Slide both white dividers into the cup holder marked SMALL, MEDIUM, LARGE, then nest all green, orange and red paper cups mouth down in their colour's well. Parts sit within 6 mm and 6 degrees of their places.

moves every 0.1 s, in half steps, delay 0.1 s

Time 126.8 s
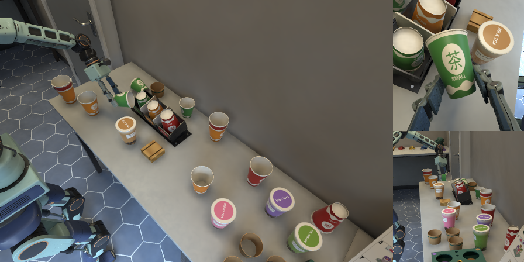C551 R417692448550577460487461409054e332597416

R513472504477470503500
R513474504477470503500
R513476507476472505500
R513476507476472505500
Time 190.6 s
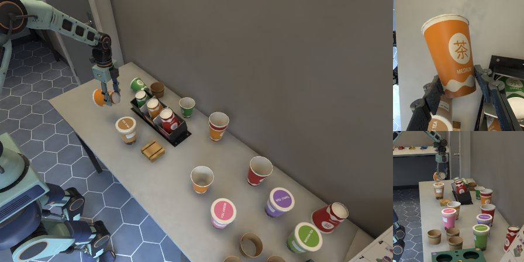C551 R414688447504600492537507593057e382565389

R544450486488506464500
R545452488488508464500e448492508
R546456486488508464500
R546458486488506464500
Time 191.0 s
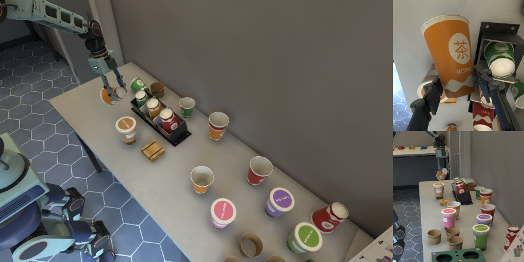C551 R422678445526595483543504590057e374563390

R546460486489506465500
R546462486491506463500
R545468488491506463500
R544470489491506463500
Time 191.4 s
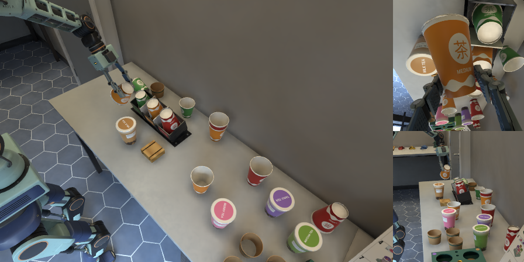C551 R433670442549584475547499588057e367563392

R544472489492506462500
R544476489492504462500
R541480489492504462500
R538484492493504463500
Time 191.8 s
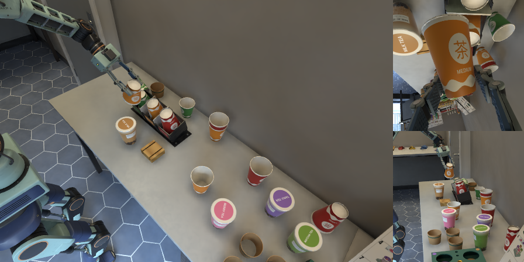C551 R443663439571562467549490586057e359568399

R535490492493504463500
R534498494492504462500
R530508498493502463500
R523516499495502465500
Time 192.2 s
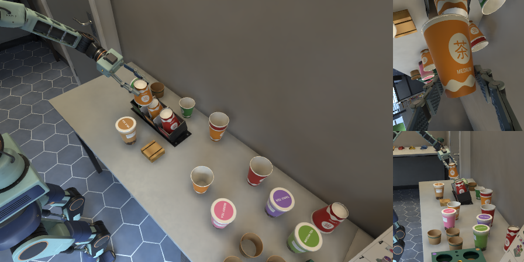C551 R451662438584539462548481586057e354578408

R514520502497502475500
R509522505498500484500
R504514501
R500506500
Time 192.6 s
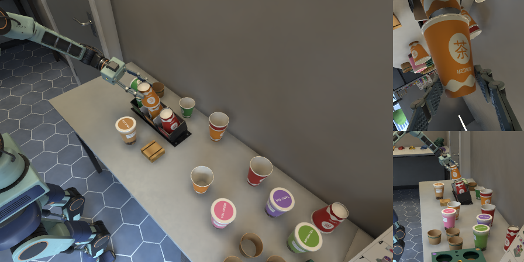C551 R453666438588527461545476586057e352587414

hold
hold
R503518503
R507538507
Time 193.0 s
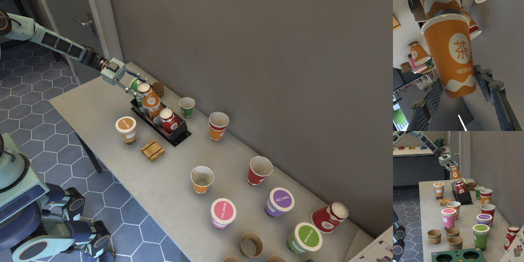C551 R453667438588527461545476586057e351588414

R513560512
R516576515
R516580515
R514576514500500500505
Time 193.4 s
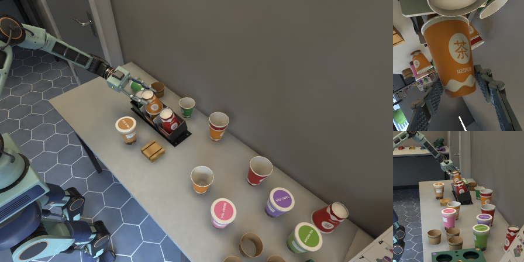C551 R456683441588527461546476586057e355602421

R509562511
R506546508
R506526506
R503512503
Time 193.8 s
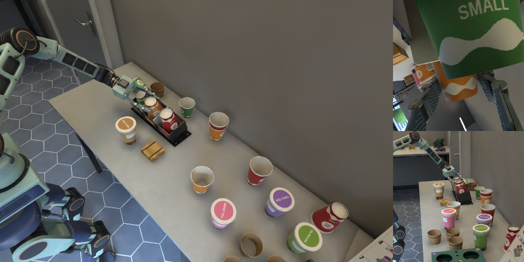C551 R458694443588526460546476586063e358611424

R500506503
R500504503501500501513
R501504501
hold
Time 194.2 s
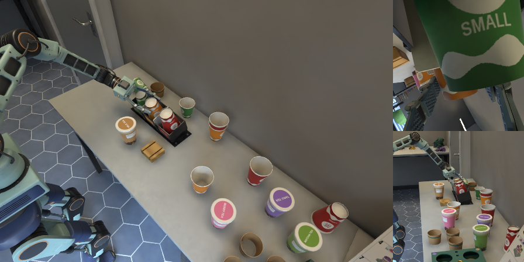C551 R458695444588527461546476586075e358611424

hold
hold
R492486500
R482468499
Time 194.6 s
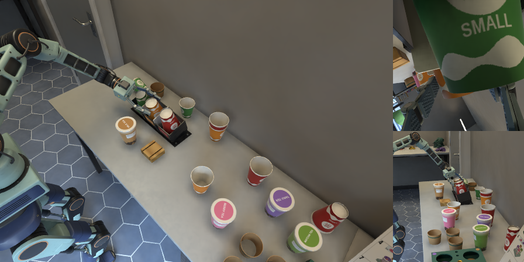C551 R458694444588527461546476586077e358610424

R472446498
R470434494
R494442475
R523456456500500500505
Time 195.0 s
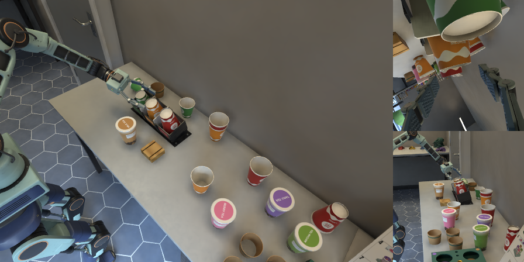C551 R453681441588527461545476586077e353599420

R551474438e508468486
R566486428499502501509
R570496426502510507500
R573502423506516514504
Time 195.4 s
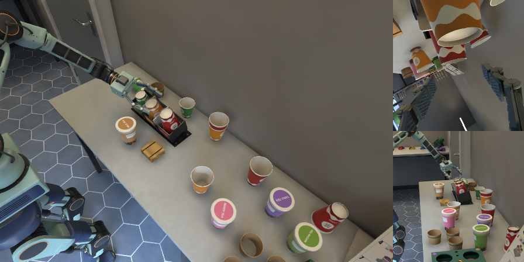C551 R464678428587528460547476585086e356594418

R572510425505520518500
R572514428505522518504
R572518430505522518500
R569522430503524520500
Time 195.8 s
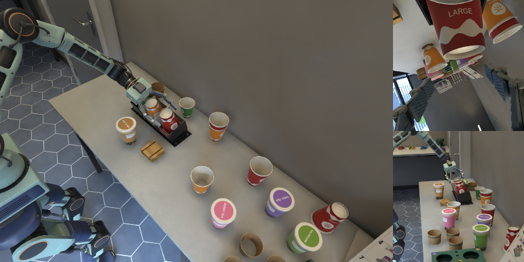C551 R480680412575541449562480576095e372590414

R570526426502526518500
R568532429502526518500
R565536429500528517500
R562542429499528516505
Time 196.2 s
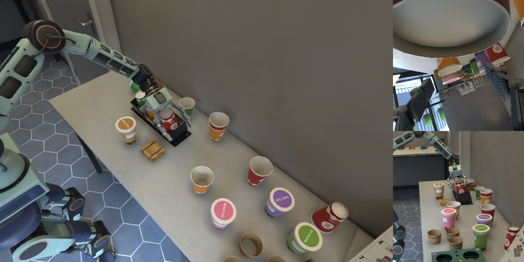C551 R494686396557551436579489561095e392594409

R556554432496528516500
R547558437496526513500
R530548454497518509497
R516530471499508504500
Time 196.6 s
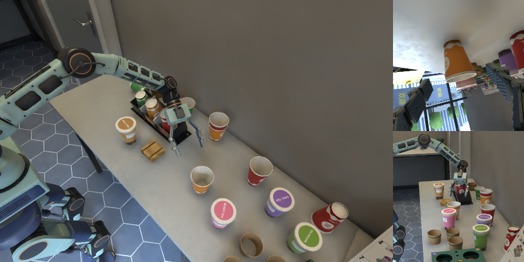C551 R506699381535554424591501542099e415612401

R505514489
hold
hold
hold
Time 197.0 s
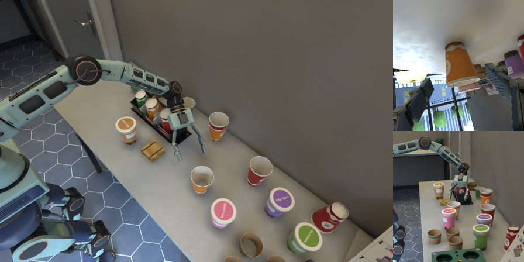C551 R507700379534555423591501541097e416614400

hold
hold
R507510487
R512520470
R522534451
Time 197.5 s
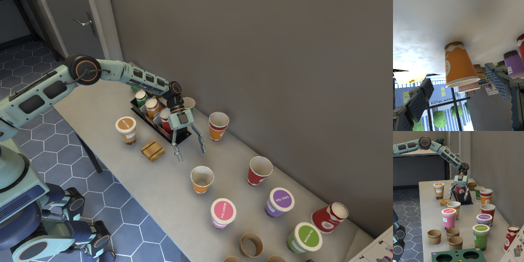C551 R507702377534554423591501542097e417615400

R526542441
R530546434500502500500
R531546433
R527540443
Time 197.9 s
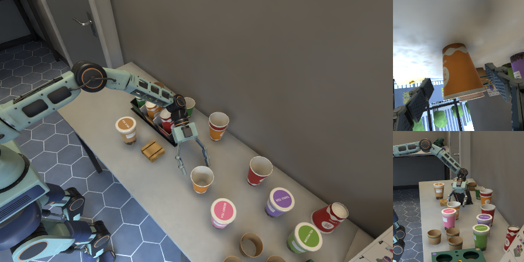C551 R513711364533554423591501540097e423621395

R519530457
R512518476
R507510487501498499468
R504504493
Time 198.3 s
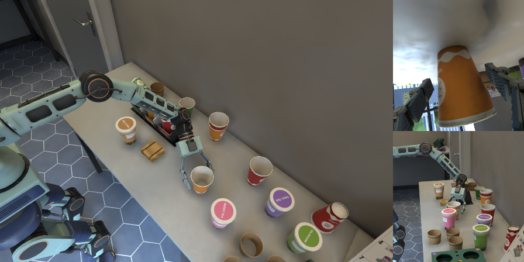C551 R517717356534554423591501541097e426624392

R501502496500500500500
hold
hold
hold
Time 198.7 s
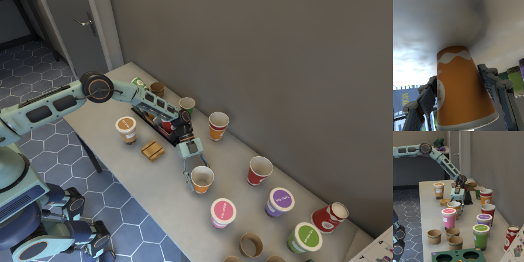C551 R517717355534555423591501541072e426624392

hold
hold
hold
hold
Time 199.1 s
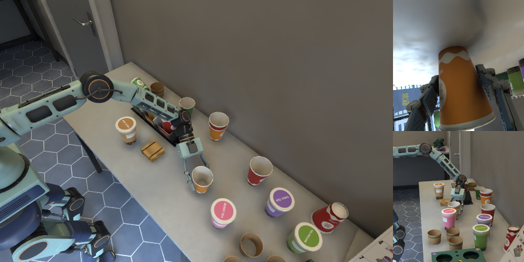C551 R517717355534555423591501541066e426624392

R500490500
R500478500503500500500
R494474503516500504500
R487480505529502511500
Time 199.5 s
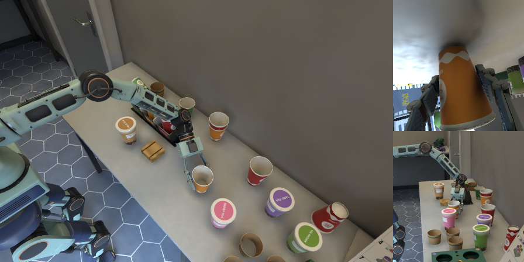C551 R517715355534555424591500541065e426622392

R480486503536502512500
R475492506537502513500
R469492509537502513500
R466496509536504512500
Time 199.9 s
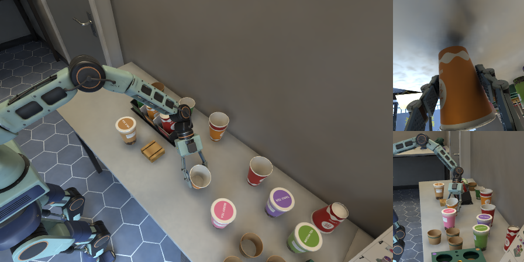C551 R512712357527577442592497540065e426600381

R465498511536504515500
R465498511536502515500
R463500509537502513500
R461502509537504513500
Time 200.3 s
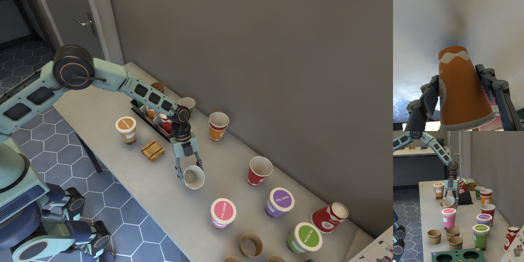C551 R505711359519590461593496537065e427590370

R461504509536504515500
R462506511537504516500
R462506511537504516500
R463506509537502516500
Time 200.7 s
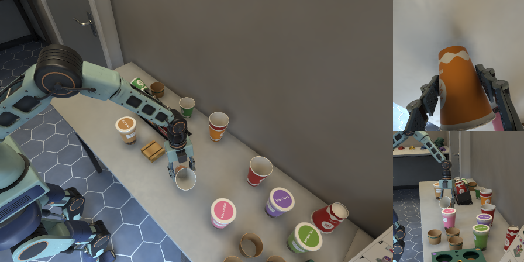C551 R496712362508599490594495533065e428582349

R463510509537502516500
R466512509536504518500
R470514508536504518500
R475516506534502516500
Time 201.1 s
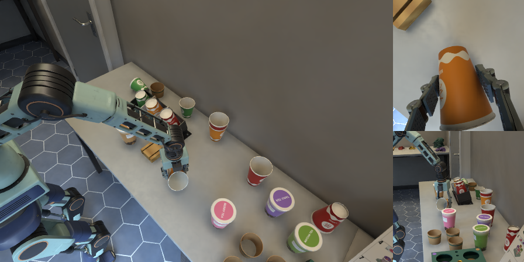C551 R488714365497598517595498530065e430584330

R483520503531502513500
R490522504527502512500
R494520503517502508500
R500514500
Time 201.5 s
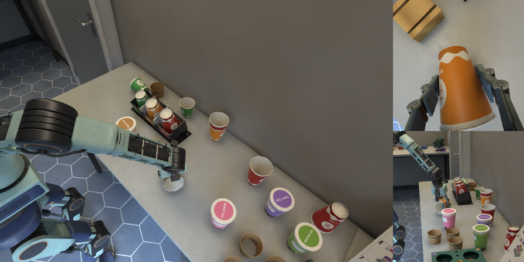C551 R484718366489592538596500528065e433593318

R500508500
hold
hold
hold
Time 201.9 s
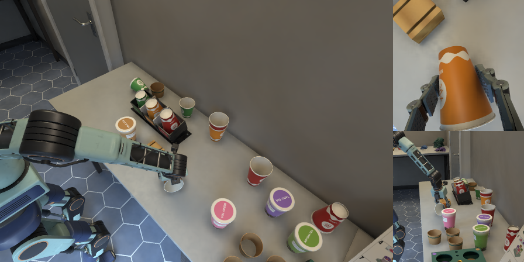C551 R485719366488591539596500528065e434594317

R500500500500500500526
R500498500499500499500
R499498501491500497500
R499500504483500495500
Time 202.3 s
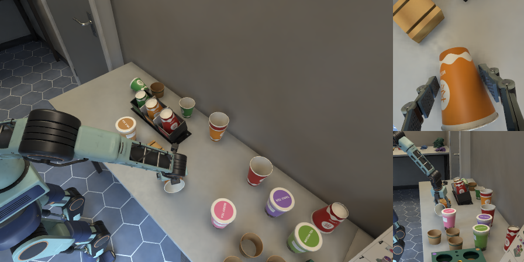C551 R484719366489592537596500528089e433592319

R499502507474500492500
R499502507469500492500
R500502508467500491500
R499502510466500489500
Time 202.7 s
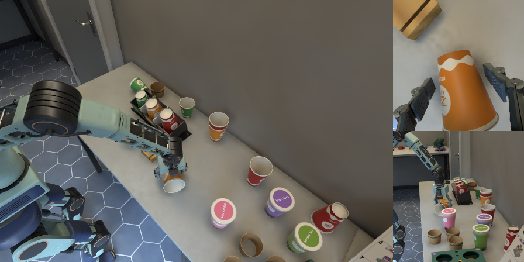C551 R484720367494598519596501528091e432587330

R497502509464500491500
R499502510463500490496
R499502510463500490500
R497502509464500488496
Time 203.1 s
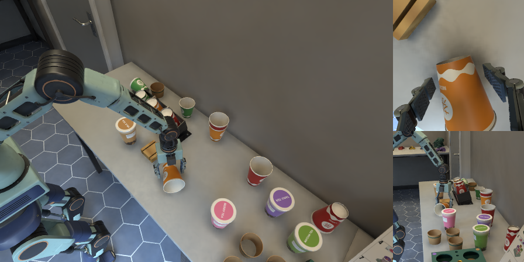C551 R484720369501600493596501527087e429584352

R497502509464500488500
R497504509464500491500
R497504509464500491500
R497506506463500490500
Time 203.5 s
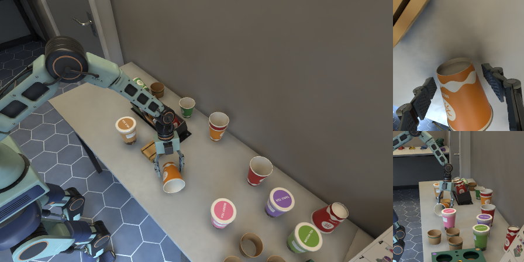C551 R483721370509593465596501527086e422589378

R497506509463500490500
R497506509466500489503e469552579
R499504504473498491500e472546564
R500502503479498493470
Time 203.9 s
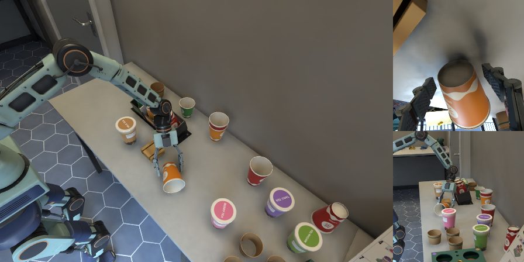C551 R483722372515582445596501527089e417597391

R499502501487500496500
R499502504
R499502501
hold
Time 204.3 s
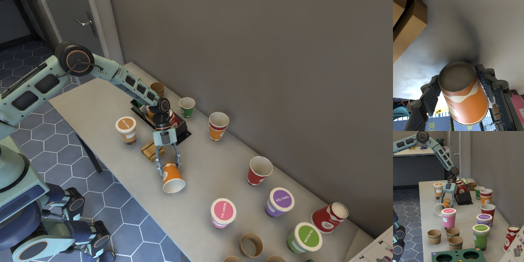C551 R483722372517577439596501527064e415603397

hold
hold
R500490500
R500476500501500501500
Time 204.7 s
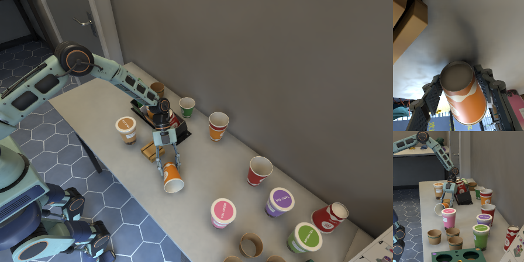C551 R483721372517577439596501527059e414602397

R497450506512498508500
R493432513523494516500
R489424520529492519500
R482422530532492522500
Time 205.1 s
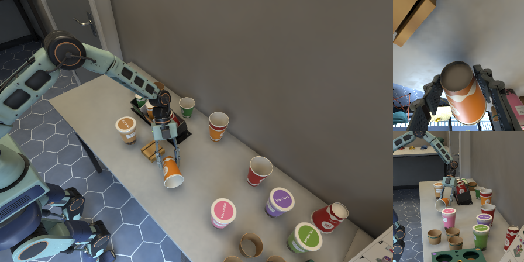C551 R482708375512586451595505531058e414587386

R480426539530492523500
R480428541530492521500
R477430547532492519500
R473434549532492519500
